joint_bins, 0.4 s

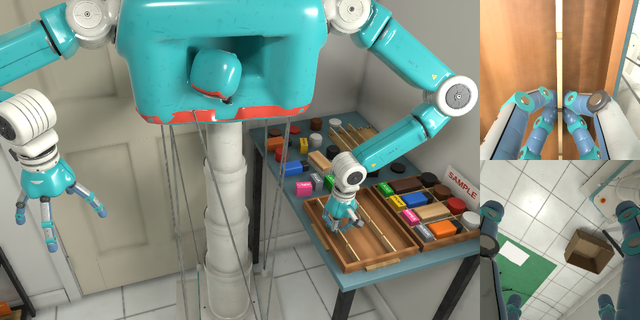R joints 37 70 -35 125 -100 98 146, 354 -333 330, 0 0 -100, 0 100 0, 126, tips 0 -73 123, 72 0 123, 0 72 123, -72 0 123. L joints 26 58 -91 116 28 -59 -132, 177 294 25, -1 0 -100, 82 -58 -1, 3, tips 0 8 122, 8 0 122, 0 -8 123, -9 0 123. Torso joints 657. Base. Camera 918 -69 864, -79 10 -61, 12 99 0

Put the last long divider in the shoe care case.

128 128 128 128 128 128 128 255 128 128 128 128 128 128 128 128 128 128 128 128 128 128 128 126 128 131 127 0 128 126 126 126 128 125 127 130 125 130 128 126 128 128 128 128
